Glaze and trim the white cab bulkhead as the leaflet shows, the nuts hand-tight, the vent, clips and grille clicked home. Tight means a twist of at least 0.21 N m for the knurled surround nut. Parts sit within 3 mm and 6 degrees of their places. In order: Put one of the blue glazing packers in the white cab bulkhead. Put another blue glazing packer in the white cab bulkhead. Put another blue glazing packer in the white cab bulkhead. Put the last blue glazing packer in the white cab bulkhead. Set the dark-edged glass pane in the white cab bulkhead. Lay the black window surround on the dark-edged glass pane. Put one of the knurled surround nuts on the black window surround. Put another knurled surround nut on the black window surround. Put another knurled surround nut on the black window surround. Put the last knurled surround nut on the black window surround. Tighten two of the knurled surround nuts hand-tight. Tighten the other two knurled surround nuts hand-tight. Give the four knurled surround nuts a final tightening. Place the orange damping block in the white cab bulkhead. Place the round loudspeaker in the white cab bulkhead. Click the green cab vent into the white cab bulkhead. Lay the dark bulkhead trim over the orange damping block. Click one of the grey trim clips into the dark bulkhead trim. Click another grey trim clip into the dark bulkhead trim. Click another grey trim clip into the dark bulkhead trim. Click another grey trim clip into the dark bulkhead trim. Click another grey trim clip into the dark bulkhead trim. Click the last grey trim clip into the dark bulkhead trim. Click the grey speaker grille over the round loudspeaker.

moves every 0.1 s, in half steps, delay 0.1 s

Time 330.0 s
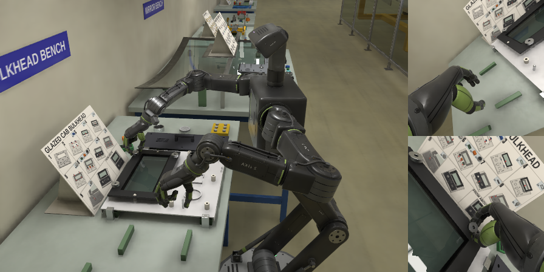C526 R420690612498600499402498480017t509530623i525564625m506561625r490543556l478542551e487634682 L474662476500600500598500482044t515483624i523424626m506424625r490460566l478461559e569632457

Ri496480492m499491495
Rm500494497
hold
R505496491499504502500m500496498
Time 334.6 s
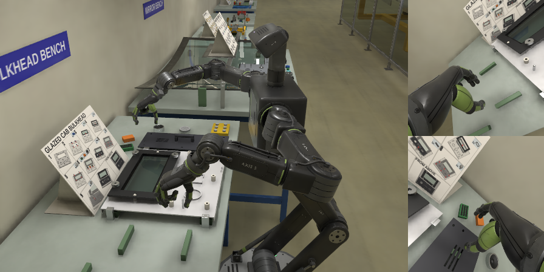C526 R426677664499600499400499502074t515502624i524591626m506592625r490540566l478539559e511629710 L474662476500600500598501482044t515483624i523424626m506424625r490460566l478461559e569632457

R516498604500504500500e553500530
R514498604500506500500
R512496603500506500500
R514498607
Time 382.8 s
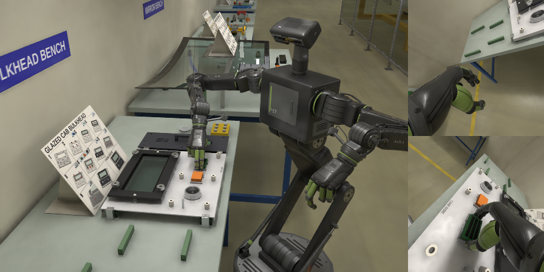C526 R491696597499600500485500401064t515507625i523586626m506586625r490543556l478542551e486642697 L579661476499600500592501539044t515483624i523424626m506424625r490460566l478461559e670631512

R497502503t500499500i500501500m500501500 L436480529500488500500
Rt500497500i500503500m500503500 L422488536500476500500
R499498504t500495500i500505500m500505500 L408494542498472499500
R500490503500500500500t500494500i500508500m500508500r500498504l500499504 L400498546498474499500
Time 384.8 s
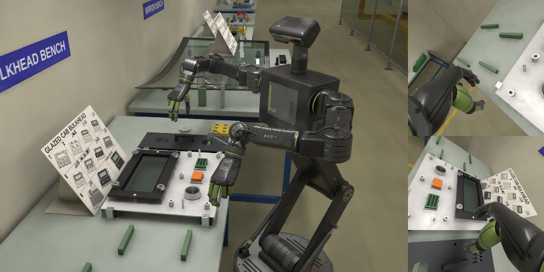C526 R468659639500600499440499420081t515499625i524594626m507595625r490540566l479539559e509626726 L507680507500600500554500584044t515483624i523424626m506424625r490460566l478461559e591626496

R465508575502524501500e542504528
R477516549502516501500
R490514523
hold
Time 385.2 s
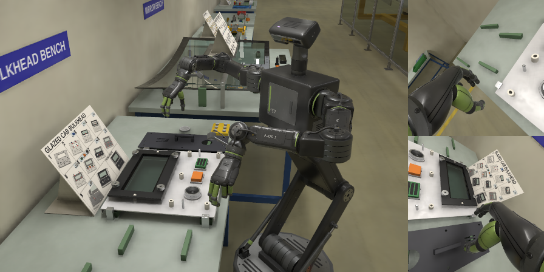C526 R460661654500600499428500431081t515499625i524594626m507595625r490540566l479539559e519627733 L507679507500600500554500584044t515483624i523424626m506424625r490460566l478461559e591627496

hold
hold
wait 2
R504496498 L504498498
R505496497
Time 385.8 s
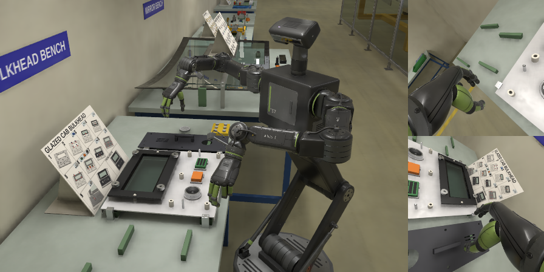C526 R460662654500600500428500431081t515499625i524594626m507595625r490540566l479539559e519626733 L507680507500600500554500584044t515483624i523424626m506424625r490460566l478461559e591627496

hold
L504500498
hold
hold
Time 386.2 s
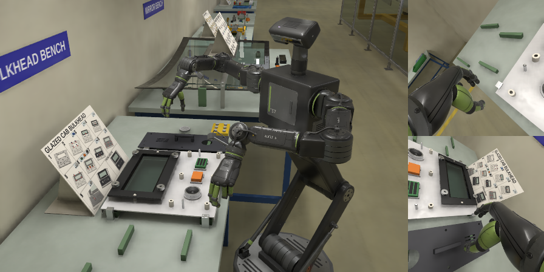C526 R461661653500600500428500431081t515499625i524594626m507595625r490540566l479539559e519626733 L507680507500600500554500584044t515483624i523424626m506424625r490460566l478461559e591627496

Li500498500
Lt500507501i499491501m499510495
Lt500517501i496481501m498523480
Lt500524499i494479499m499530462
Lt500522498i494481497m501520458
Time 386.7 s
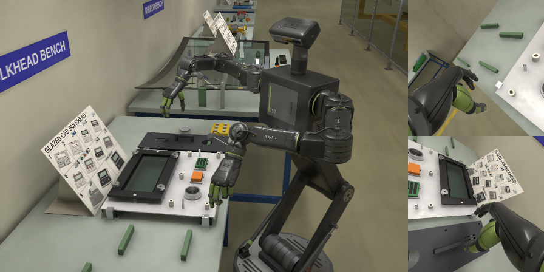C526 R461661653500600500428500431081t515499625i524594626m507595625r490540566l479539559e519626733 L508680507500600500554500584054t515495626i521409627m505442611r490460566l478461559e592627496

Li496489497
hold
Lm500500496
hold
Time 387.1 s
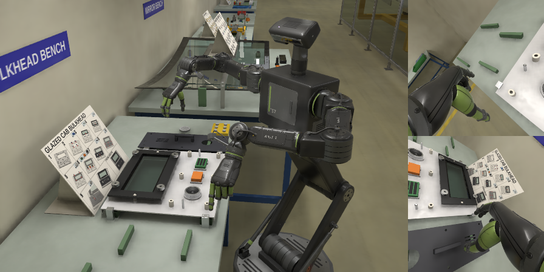C526 R461661653500600500428500431081t515499625i524594626m507595625r490540566l479539559e519626733 L508680507500600500554500584071t515512623i516395624m506456576r490460566l478461559e592627496

hold
B500500495
B499500488
B498499479
L503496500 B497498470
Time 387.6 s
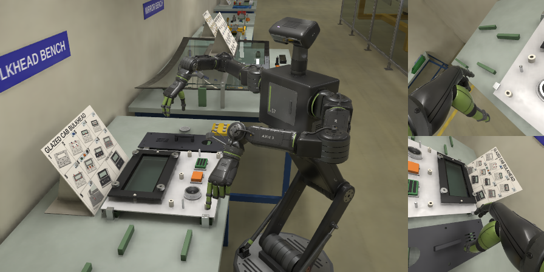C526 R462661657500600500426500433081t515499625i524594626m507595625r490540566l479539559e521626734 L505680509500600500556500583072t515512623i516395624m506456574r490460566l478461559e590627496

B496498462
B495499454
B494499447
B494498441
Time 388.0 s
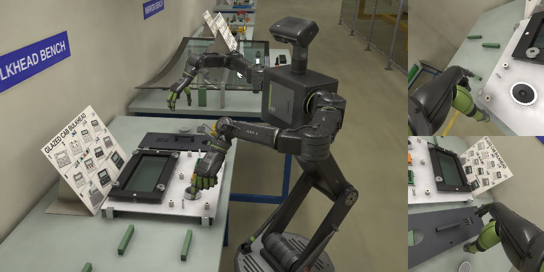C526 R468662675500600500418500442081t515499625i524594626m507595625r490540566l479539559e535626743 L493680523500600500566500575072t515512623i516395624m506456574r490460566l478461559e577627499

B493497436
B493497430
B492498427
B492498422
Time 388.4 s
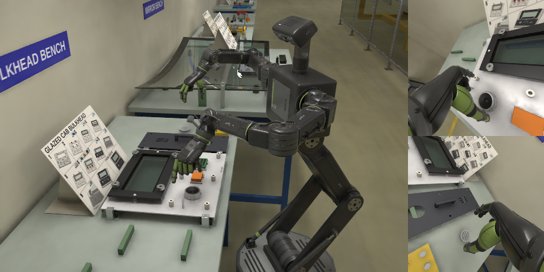C526 R483661702500600500408500460081t515499625i524594626m507595625r490540566l479539559e562626755 L477680548500600500580500561072t515512623i516395624m506456574r490460566l478461559e555627507

B492498421
B492497419
B491497419
R501498498 B491497420
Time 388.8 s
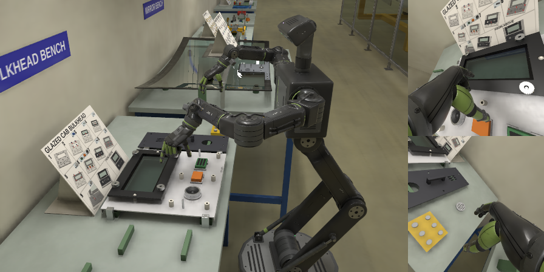C526 R509661729500600500401500484081t515499625i524594626m507595625r490540566l479539559e597626762 L465680582500600500592500539072t515512623i516395624m506456574r490460566l478461559e531627523

B492498421
B492498423
B492498426
B493497431
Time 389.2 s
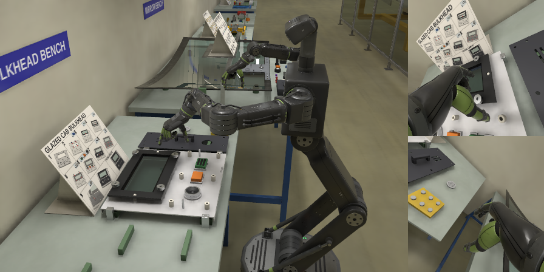C526 R539661749500600500400500507081t515499625i524594626m507595625r490540566l479539559e633626760 L461680616500600500599500517072t515512623i516395624m506456574r490460566l478461559e511627544

B494498437
B494498442
B495498449
B496498457
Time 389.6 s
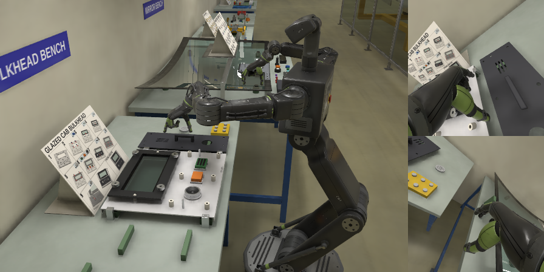C526 R566662760500600500403500526081t515499625i524594626m507595625r490540566l479539559e662626752 L464680644500600500600500498072t515512623i516395624m506456574r490460566l478461559e499627564

B496499463
B497499472
B498499481
B499500489
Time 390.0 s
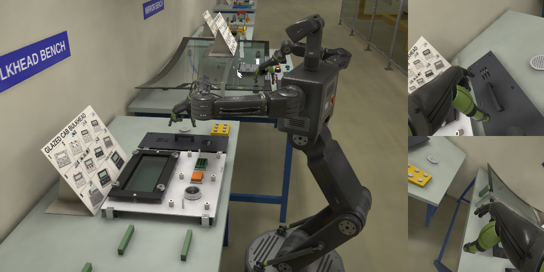C526 R581661763499600500407500536081t515499625i524594626m507595625r490540566l479539559e677626745 L468680658500600500599500487072t515512623i516395624m506456574r490460566l478461559e494627577

hold
hold
hold
hold
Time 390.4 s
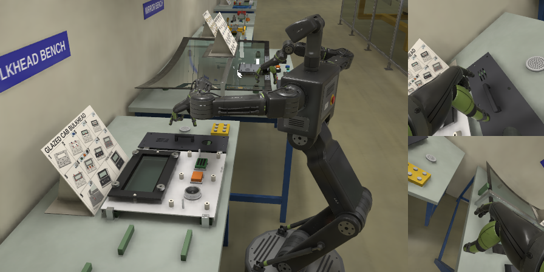C526 R582661763500600500407500537081t515499625i524594626m507595625r490540566l479539559e679626743 L469680660500600500599500486072t515512623i516395624m506456574r490460566l478461559e494627579

hold
hold
L504516501
L508534507
L506538505
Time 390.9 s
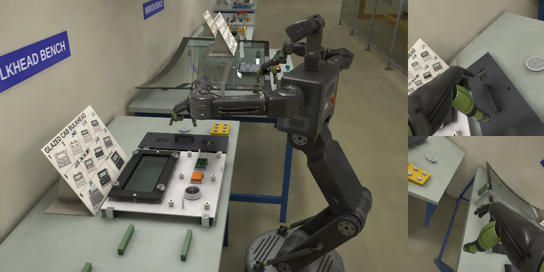C526 R583661763500600500407500537081t515499625i524594626m507595625r490540566l479539559e679626743 L469681660500600500599500486072t515512623i516395624m506456574r490460566l478461559e494627579

L502530501
L500518497
hold
hold
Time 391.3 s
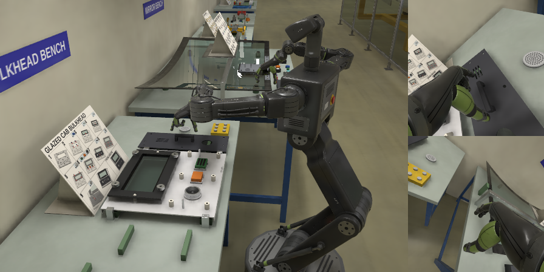C526 R582662763500600500407500537081t515499625i524594626m507595625r490540566l479539559e679626743 L470688661500600500599500486072t515512623i516395624m506456574r490460566l478461559e494631581

hold
hold
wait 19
L503512497500502500500
L505524497
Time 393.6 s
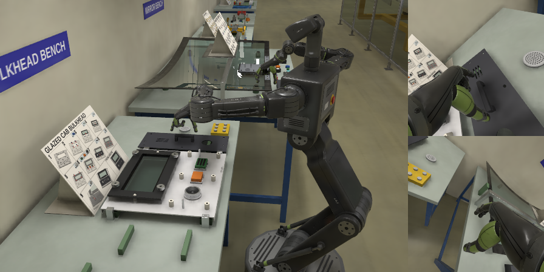C526 R583661763500600500407500537081t515499625i524594626m507595625r490540566l479539559e679626743 L470688661500600500599500486072t515512623i516395624m506456574r490460566l478461559e494631581

L504526498
L501520498
L500512497
L503506497
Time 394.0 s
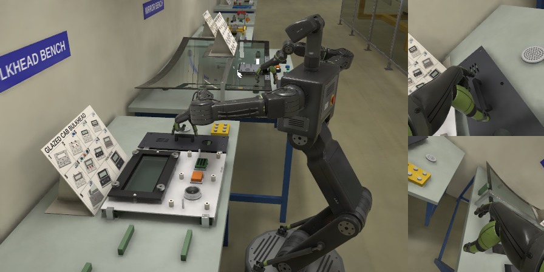C526 R582661763500600500407500537081t515499625i524594626m507595625r490540566l479539559e679626743 L470694661500600500599500485072t515512623i516395624m506456574r490460566l478461559e494634581

L503502497
hold
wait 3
Lt500498501i499502501
Lt500488502i499510502
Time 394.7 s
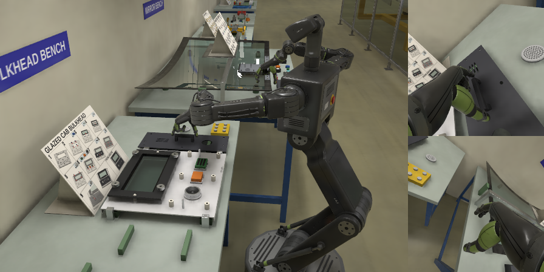C526 R583661763500600500407500537081t515499625i524594626m507595625r490540566l479539559e679626743 L470694661500600500599500485072t515512623i516395624m506456574r490460566l478461559e494634581

Lt500489502i499512502
Li500503501
Lt500489502i500505501m500500499
Lt501476503i501517503m500500497r500500497l501500498
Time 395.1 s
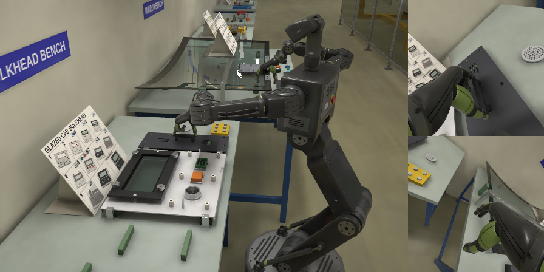C526 R582661763500600500407500537081t515499625i524594626m507595625r490540566l479539559e679626743 L470694661500600500599500485065t515508623i515400626m506456574r490460566l478461559e494634581

Lt502465502i502532503
Lt502464501i502534502m501500497r500500497l501500497
Lt501465500i501534502m501500497r500500497
Lm500500497l500500498
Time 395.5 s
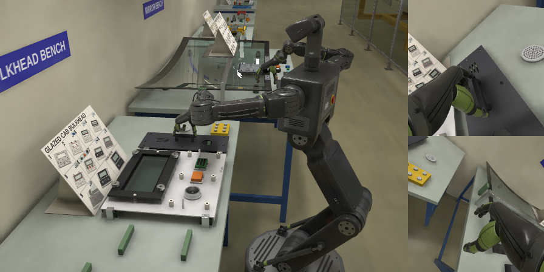C526 R583661763500600500407500537081t515499625i524594626m507595625r490540566l479539559e679626743 L470694661500600500599500485061t515505624i515401626m506456571r490460563l479461557e494634581

L501496498t501464500m500500497r500500497l500500498
L501478498m500500497l500500498
L501452498m500500497r500499497l500499498e498472499
L502424491e498458493
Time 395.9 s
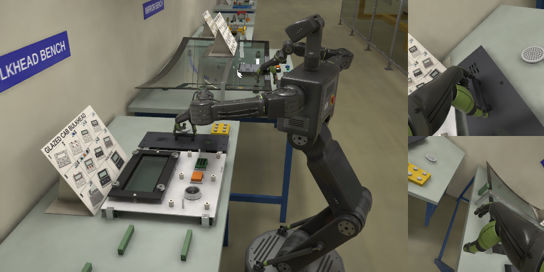C526 R582662763500600500407500537081t515499625i524594626m507595625r490540566l479539559e679626743 L470692661500600500599500485061t515505624i515401626m506456567r490460560l479460554e494634581

L503404481i502533502m500500497r500499498l500499498
L506412468501506498500
L508434454501514498500
L507462446498524499500m500499499r500499499l500499499
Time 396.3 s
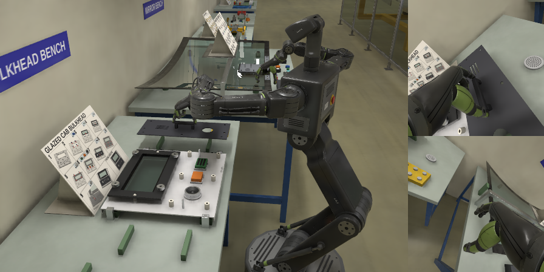C526 R583661763500600500407500537081t515499625i524594626m507595625r490540566l479539559e679627743 L471674657500600500598500482061t515505624i516401626m506456564r490459557l478459552e494625576

L507478446500532500500
L510490443500536500500
L512494434500538500500r499499499
L514496428500538500500
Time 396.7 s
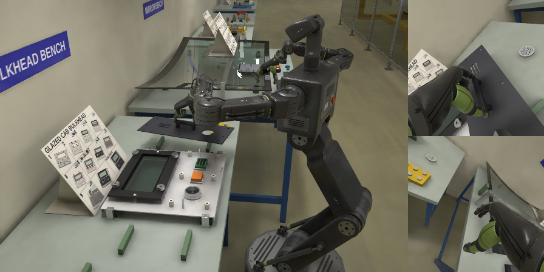C526 R582661763500600500407500537081t515499625i524594626m507595625r490540566l479539559e679627743 L473671645500600500591500459062t515505624i516401626m506455563r490458557l478458551e499624559

L516496426501538498500
L516496426501538498500
L513496424500538500500
L512496421500538500500
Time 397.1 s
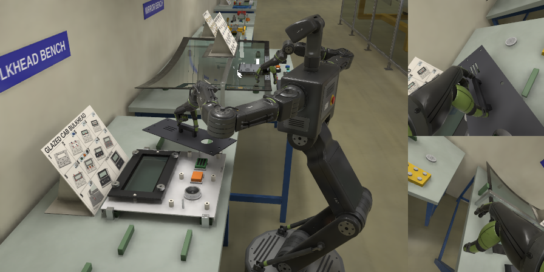C526 R582661763500600500407500537081t515499625i524594626m507595625r490540566l479539559e679627743 L476670629500600500576500434062t515505624i516401626m506455563r490457556l478458551e510626539

L514496420500538500500
R501498498 L515496424500538500500
L515496424500538500500
L515496424500538500500
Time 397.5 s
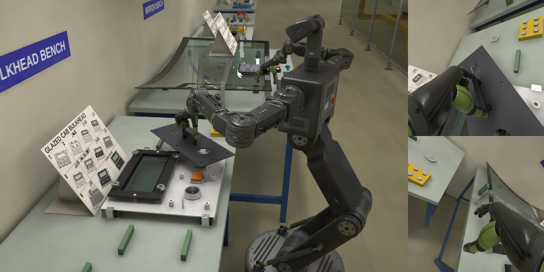C526 R582661763500600500407500537081t515499625i524594626m507595625r490540566l479539559e679627744 L479670611500600500554500416062t515505624i516401626m506455563r490457556l478458551e524628525

L515496424500538500500
L515496424498538499500
Re502500501 L515496424498538499500e540510479
L517498425500538500500
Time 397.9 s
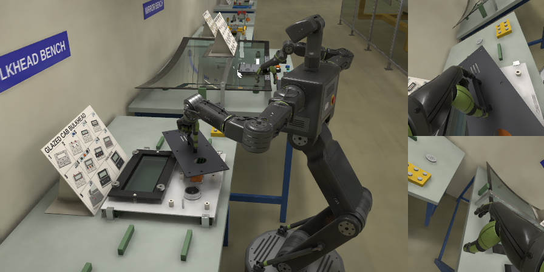C526 R582661763500600500407500537081t515499625i524594626m507595625r490540566l479539559e679627744 L482670595500600500528500404062t515505624i516401626m506455563r490457556l478458551e536628517

L518498423500538500500t503464500
L517500431498538499500
L514500444498540499500
L510512451498532499500
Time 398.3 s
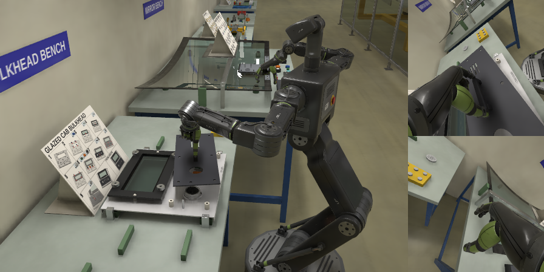C526 R583661763500600500407500537081t515499625i524594626m507595625r490540566l479539559e679627744 L486670579500600501500501400062t516505625i516401626m506455563r490457556l478458551e544630514

L509528453498522499500
L507540464498512499500
L504540483
L501528496
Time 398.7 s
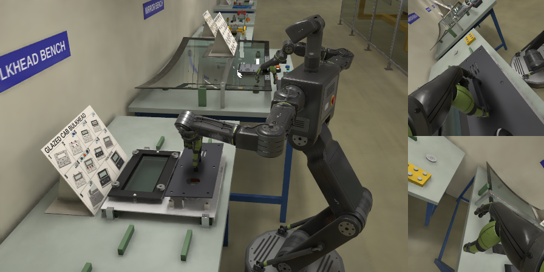C526 R582661763500600500407500537081t515499625i524594626m507595625r490540566l479539559e679627744 L487677570501600501485501401062t516505625i516401626m506455563r490457556l478458551e546630513

L500510500
hold
hold
hold
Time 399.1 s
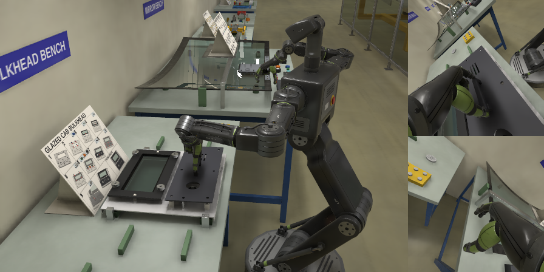C526 R582661763500600500407500537081t515499625i524594626m507595625r490540566l479539559e679627744 L487680570501600500486500401062t516505625i516401626m506455563r490457556l478458551e546630513

hold
hold
hold
hold
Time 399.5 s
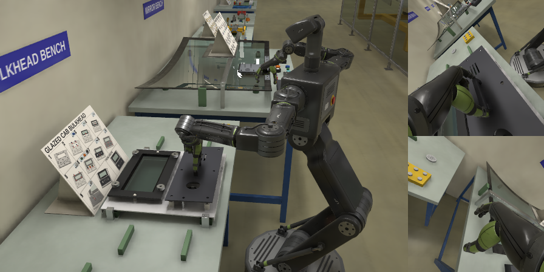C526 R582661763500600500407500537081t515499625i524594626m507595625r490540566l479539559e679627744 L487680570501600500486500401062t516505625i516401626m506455563r490457556l478458551e546630513

L500496503t501464500
L500496506
hold
hold
hold
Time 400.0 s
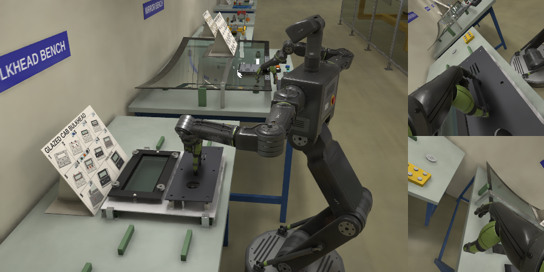C526 R582661763500600500407500537081t515499625i524594626m507595625r490540566l479539559e679627744 L487680570501600500486500401062t516505625i516401626m506455563r490457556l478458551e546630513

L500498500500500503500
L498498499503500505500
L498500499
L500500500
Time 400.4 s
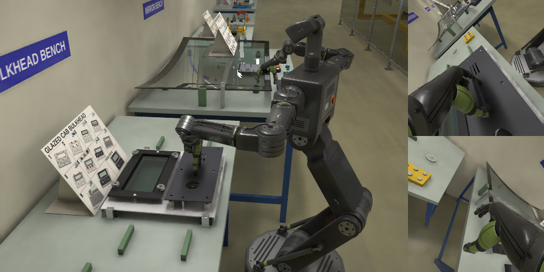C526 R582661763500600500407500537081t515499625i524594626m507595625r490540566l479539559e679627744 L487681570499600501485501401062t516505625i516401626m506455563r490457556l478458551e546630513

L500502503
L499502504
hold
L498498499
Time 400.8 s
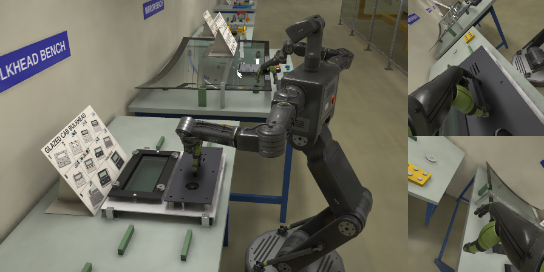C526 R582661763500600500407500537081t515499625i524594626m507595625r490540566l479539559e679627744 L487681570498600502486501401062t516505625i516401626m506455563r490457556l478458551e546630513

L500498497
L504498498t500464500
L504496501
L503496505
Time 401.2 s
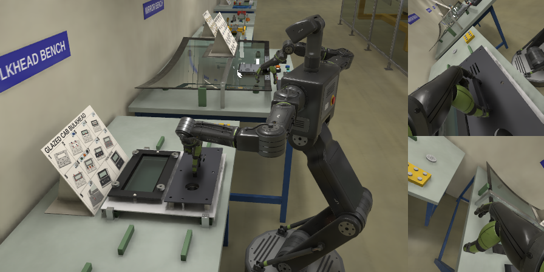C526 R582661763500600500407500537081t515499625i524594626m507595625r490540566l479539559e679627744 L487682570499600502486501401062t516505625i516401626m506455563r490457556l478458551e547630513

hold
L497498503
L497500503
L500502500
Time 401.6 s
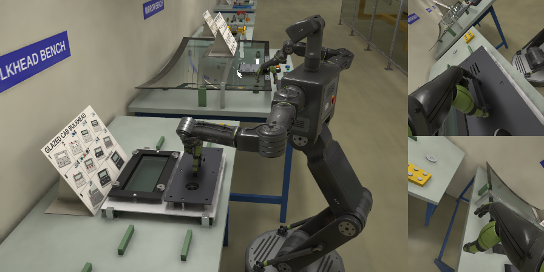C526 R582661763500600500407500537081t515499625i524594626m507595625r490540566l479539559e679627744 L487682570498600502486501401062t515505625i516401626m506455563r490457556l478458551e546630513

L501504498e503508500
L500504500
L499502502
L502504501
